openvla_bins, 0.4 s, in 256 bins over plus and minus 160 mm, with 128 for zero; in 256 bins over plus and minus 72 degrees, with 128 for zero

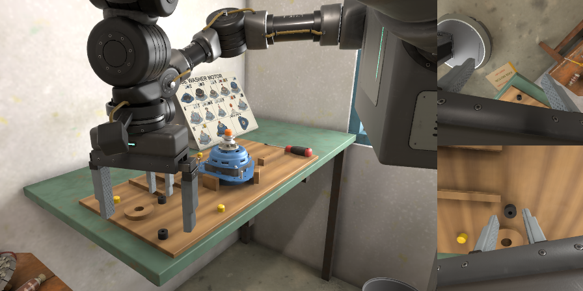R -150 114 852, 1 95 32, 93 11 -35, 40. L -95 91 435, 1 95 32, -96 -8 27, 110. Base. Camera 430, -1 -95 -32

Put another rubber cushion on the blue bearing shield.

128 142 133 128 128 128 92 128 128 128 128 128 128 255 128 128 128
